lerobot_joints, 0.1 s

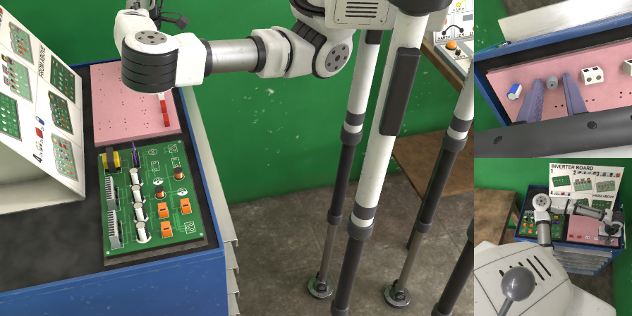R joints -39 103 91 120 -101 -83 -98, 634 -151 986, 0 0 -100, -32 95 0, 27. Torso joints 686. Base. Camera 308 914 1732, 8 -71 -70, -100 -10 -2
{"j1.pos": -39.2, "j2.pos": 102.5, "j3.pos": 90.6, "j4.pos": 119.5, "j5.pos": -100.5, "j6.pos": -83.4, "j7.pos": -98.5, "grip.pos": 24, "t1.pos": 686.4, "forward.pos": 0.0, "left.pos": 0.0, "turn_left.pos": 0.0}

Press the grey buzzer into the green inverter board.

{"j1.pos": -39.2, "j2.pos": 102.6, "j3.pos": 90.5, "j4.pos": 119.4, "j5.pos": -100.6, "j6.pos": -83.5, "j7.pos": -98.4, "grip.pos": 0, "t1.pos": 686.4, "forward.pos": -0.1, "left.pos": 0.1, "turn_left.pos": 0.0}
